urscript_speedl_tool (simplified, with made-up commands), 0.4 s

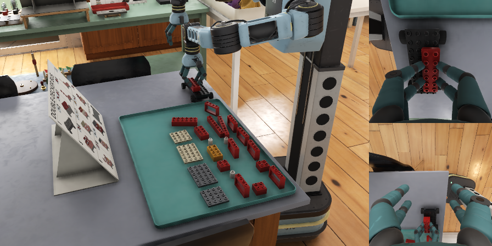R -39 589 1703, 0 100 -1, 95 0 30, 80, tips 19 -48 131, 19 48 131, -19 48 131, -19 -48 131. L 16 693 1464, 1 100 0, -95 1 -30, 19, tips 19 17 130, 19 -17 130, -19 -17 130, -19 18 130. Base. Camera 1510, -2 52 85, 100 3 0

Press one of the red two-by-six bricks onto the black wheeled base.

right: speedl(in_tool([-0.001, 0.001, -0.001, 0.00, 0.00, 0.00]), a=5)
right: rq_move(72)
right: set_thumb([0.000, 0.000, 0.000])
right: set_index([0.000, 0.000, 0.000])
right: set_middle([0.000, 0.000, 0.000])
right: set_ring([0.000, 0.000, 0.000])
left: speedl(in_tool([0.000, 0.000, 0.016, 0.00, 0.00, 0.00]), a=5)
left: rq_move(247)
left: set_thumb([0.000, 0.000, 0.000])
left: set_index([0.000, 0.000, 0.000])
left: set_middle([0.000, 0.000, 0.000])
left: set_ring([0.000, 0.000, 0.000])
set_base([0.000, 0.000, 0.000])
